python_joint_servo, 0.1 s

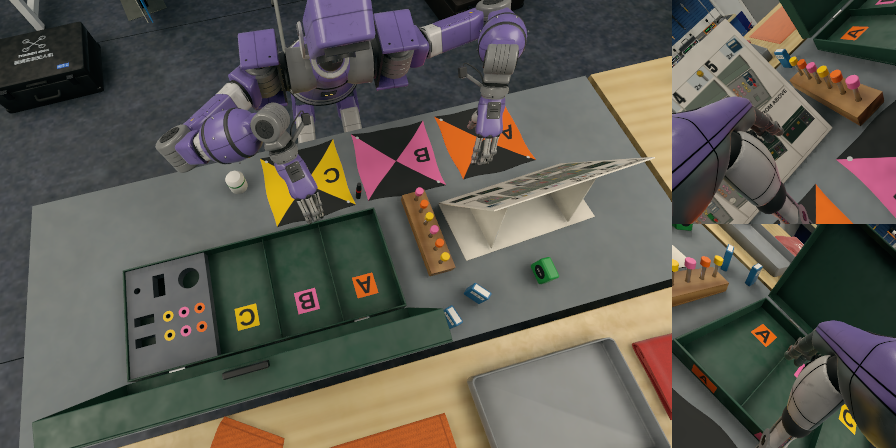R joints 128 50 -58 125 79 -95 51, 482 -120 182, 0 0 -100, 94 34 0, 96, tips 15 -12 123, 21 106 124, 4 106 125, -13 107 122. L joints 120 107 -57 132 99 -73 18, 381 359 151, 0 0 -100, -98 17 0, 96, tips 15 12 123, 21 -106 124, 4 -106 125, -13 -107 122. Torso joints 255. Base. Camera 907 -101 1022, -37 4 -93, 17 99 -2
right.servo_j([2.226, 0.867, -1.007, 2.177, 1.380, -1.657, 0.896])
right.gripper.move(0.096)
right.move_thumb(0.015, -0.012, 0.123)
right.move_index(0.021, 0.106, 0.124)
right.move_middle(0.004, 0.106, 0.125)
right.move_ring(-0.013, 0.107, 0.122)
left.servo_j([2.099, 1.874, -0.994, 2.303, 1.724, -1.270, 0.320])
left.gripper.move(0.096)
left.move_thumb(0.015, 0.012, 0.123)
left.move_index(0.021, -0.106, 0.124)
left.move_middle(0.004, -0.106, 0.125)
left.move_ring(-0.013, -0.107, 0.122)
torso.move(0.255)
base.move(0.000, 0.000, 0.000)

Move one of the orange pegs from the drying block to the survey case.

right.servo_j([2.229, 0.866, -1.005, 2.183, 1.381, -1.660, 0.902])
left.servo_j([2.101, 1.881, -0.994, 2.305, 1.728, -1.269, 0.316])
base.move(0.042, -0.014, 0.048)
